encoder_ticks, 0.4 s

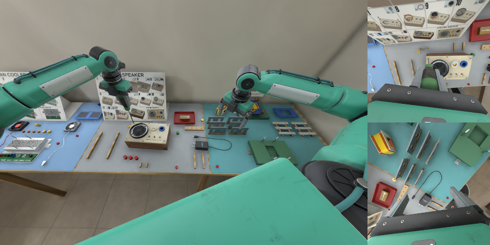R joints 76 79 -73 129 90 -94 -61, 424 -373 185, 0 0 -100, -94 -34 0, 110. L joints 92 23 -86 81 90 -94 22, 666 80 222, 3 -1 -100, -59 -81 -1, 29. Torso joints 626. Base. Head -20 49. Camera 128 -28 612, 62 -23 -75, -34 -94 0
2913,2946,1219,3512,3070,978,1358,110,3096,2308,1069,2974,3068,984,2303,29,626,0,0,2048,1819,2602

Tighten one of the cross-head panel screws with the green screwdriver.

2912,2946,1218,3511,3069,979,1358,110,3089,2309,1074,2971,3083,985,1684,0,627,0,0,2048,1818,2602
